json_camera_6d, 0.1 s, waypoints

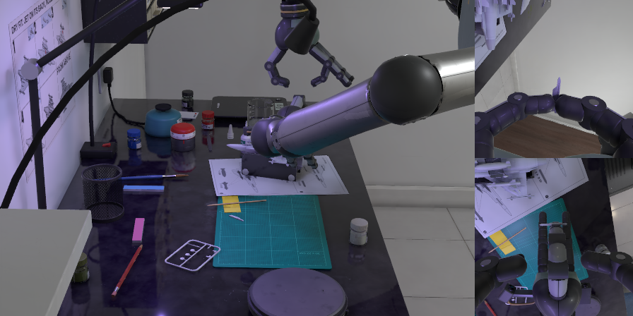R 133 -152 1525, 10 94 32, 95 0 -30, 45, tips 0 -32 129, 23 101 131, 0 30 131, -23 102 129. L 144 -77 1550, 35 -17 92, -2 -98 -17, 0, tips 0 10 129, 23 -93 137, 0 -7 131, -23 -93 136. Base. Camera 1476, 1 -91 -41
{"right": {"position": [0.133, -0.152, 1.525], "rotation": [0.285, -0.338, 0.897, 0.954, 0.004, -0.301], "gripper": 0.045, "thumb": [0.000, -0.032, 0.129], "index": [0.023, 0.101, 0.131], "middle": [0.000, 0.030, 0.131], "ring": [-0.023, 0.102, 0.129]}, "left": {"position": [0.144, -0.077, 1.550], "rotation": [-0.938, -0.046, 0.344, -0.015, -0.985, -0.172], "gripper": 0.000, "thumb": [0.000, 0.010, 0.129], "index": [0.023, -0.093, 0.137], "middle": [0.000, -0.007, 0.131], "ring": [-0.023, -0.093, 0.136]}, "base": [0.000, 0.000, 0.000]}

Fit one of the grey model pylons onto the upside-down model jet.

{"right": {"position": [0.138, -0.118, 1.536], "rotation": [0.275, -0.350, 0.895, 0.957, 0.011, -0.289], "gripper": 0.045, "thumb": [0.000, -0.032, 0.129], "index": [0.023, 0.103, 0.129], "middle": [0.000, 0.031, 0.131], "ring": [-0.023, 0.103, 0.129]}, "left": {"position": [0.144, -0.077, 1.549], "rotation": [-0.936, -0.050, 0.348, -0.013, -0.984, -0.178], "gripper": 0.001, "thumb": [0.000, 0.008, 0.128], "index": [0.023, -0.093, 0.136], "middle": [0.000, -0.003, 0.129], "ring": [-0.023, -0.093, 0.136]}, "base": [0.000, 0.000, 0.000]}
